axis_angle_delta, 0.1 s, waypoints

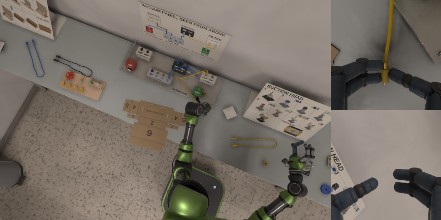R 535 -248 325, 84 16 51, -46 -29 84, 22, tips 0 -20 129, 12 19 131, -12 19 131. L 549 260 13, 2 -2 -100, 70 -71 3, 6, tips 0 12 127, 12 -11 130, -12 -12 130. Base. Camera 169 347 1438, 21 9 -97, 40 -91 0

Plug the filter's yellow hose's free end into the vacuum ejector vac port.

right position: -0.1 -0.1 0.0; rotation: 0.75 -0.58 -0.31 0.4; thumb: 0.0 0.0 0.1; index: 0.0 0.0 0.0; middle: 0.0 0.0 0.0
left position: 4.2 4.2 12.9; rotation: 0.31 -0.92 -0.24 35.1; gripper: 0.0; thumb: 0.0 -0.6 -0.3; index: 0.0 0.5 -0.2; middle: 0.0 0.6 -0.3
base: 0.0 -0.1 0.0
